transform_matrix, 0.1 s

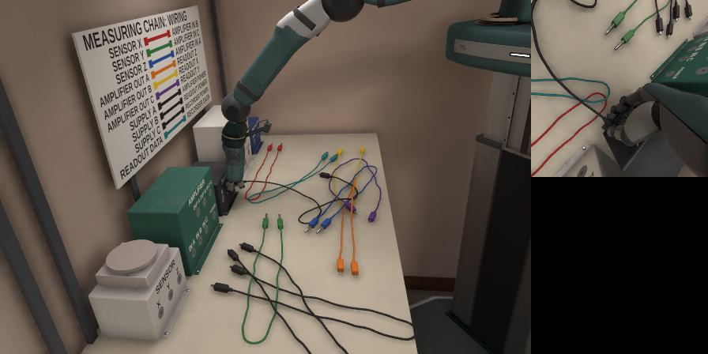R 577 -383 51, -14 -62 -77, 46 65 -61, 7, tips 15 34 124, 29 55 126, 2 58 124. Base. Camera 843 630 567, -30 -85 -44, -92 37 -9
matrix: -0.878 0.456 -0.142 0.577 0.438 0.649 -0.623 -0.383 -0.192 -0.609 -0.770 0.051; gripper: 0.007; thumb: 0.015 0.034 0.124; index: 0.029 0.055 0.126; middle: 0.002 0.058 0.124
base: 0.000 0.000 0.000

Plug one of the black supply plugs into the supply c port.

matrix: -0.853 0.502 -0.142 0.576 0.471 0.624 -0.623 -0.385 -0.224 -0.598 -0.769 0.053; gripper: 0.000; thumb: 0.021 0.071 0.105; index: 0.019 0.037 0.117; middle: 0.005 0.042 0.116
